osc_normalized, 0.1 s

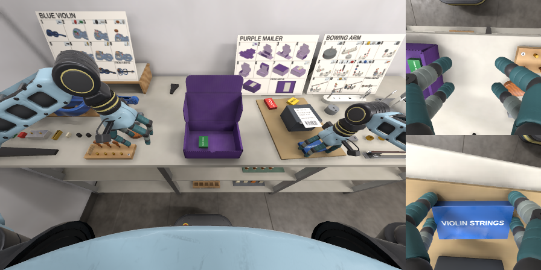R 411 -488 24, 0 0 -100, -18 98 0, 85, tips 18 -51 132, 19 50 133, -19 55 132, -19 -56 132. L 370 208 176, 0 -14 -99, 0 99 -14, 50, tips 19 33 131, 19 -33 131, -19 -33 131, -19 33 131. Base. Head 0 55. Camera 125 -1 540, 57 0 -82, 0 -100 0

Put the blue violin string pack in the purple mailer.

[0.000, 0.000, 0.000, 0.000, 0.000, 0.000, 0.01, 0.000, 0.000, 0.000, 0.000, 0.000, 0.000, 0.000, 0.000, 0.000, 0.000, 0.000, 0.000, 0.000, 0.000, 0.000, 0.000, 0.000, 0.000, 0.10, 0.000, 0.000, 0.000, 0.000, 0.000, 0.000, 0.000, 0.000, 0.000, 0.000, 0.000, 0.000, 0.000, 0.000, 0.000, 0.000, 0.000]
